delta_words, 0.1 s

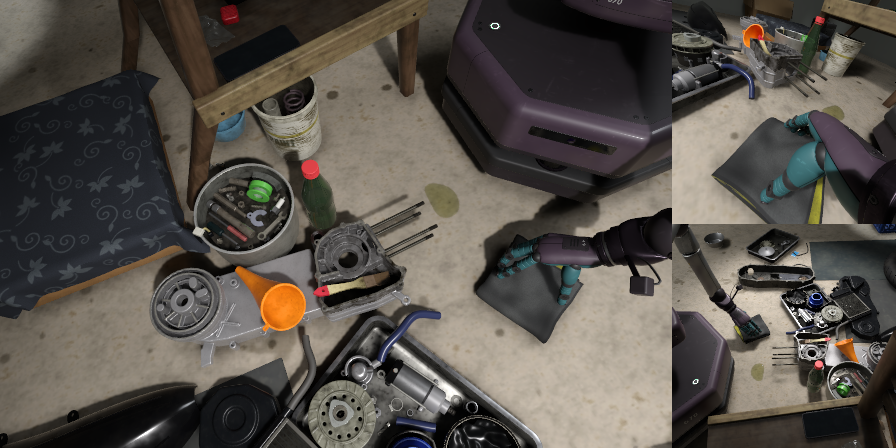R 302 799 238, -25 92 -30, -88 -8 47, 96, tips 15 -12 123, 21 106 124, 4 106 125, -13 107 122, -28 104 102. Camera 840, -8 90 43, 100 9 0

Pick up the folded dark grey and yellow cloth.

R down 1 tipaway 0 close 2t500505501i500494501m500494500r500494500l500496502
